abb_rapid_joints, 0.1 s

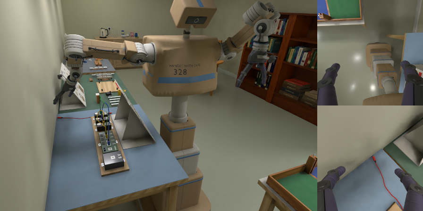R joints -30 103 -120 107 38 -25 -52, -255 -684 173, -38 -42 -82, -75 66 1, 107, tips 0 -62 146, 0 62 147. L joints 138 11 -112 86 -84 47 -111, 380 152 417, 0 0 -100, 0 -100 0, 126, tips 0 75 146, 0 -74 147. Torso joints 595. Base. Camera 1051 -572 705, -84 34 -43, 36 93 4
T_ROB_R: MoveAbsJ [-30.0,103.5,-119.6,106.5,37.8,-25.2,-51.9], vmax, fine, tool0;
T_ROB_R: g_MoveTo 106.9;
T_ROB_R: Set_thumb [0.0,-61.8,146.2];
T_ROB_R: Set_index [0.0,61.7,147.1];
T_ROB_L: MoveAbsJ [137.6,10.5,-111.5,86.1,-83.7,46.8,-110.9], vmax, fine, tool0;
T_ROB_L: g_MoveTo 126.1;
T_ROB_L: Set_thumb [0.0,74.6,146.0];
T_ROB_L: Set_index [0.0,-74.1,146.5];
Set_torso [595.3];
Set_base [0.0,0.0,0.0];

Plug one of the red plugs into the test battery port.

T_ROB_R: MoveAbsJ [-28.8,95.0,-118.7,103.0,36.7,-35.8,-54.7], vmax, fine, tool0;
T_ROB_R: g_MoveTo 92.8;
T_ROB_R: Set_thumb [0.0,-57.4,146.3];
T_ROB_R: Set_index [0.0,50.7,147.1];
T_ROB_L: MoveAbsJ [137.5,10.5,-111.6,86.0,-83.7,46.8,-111.0], vmax, fine, tool0;
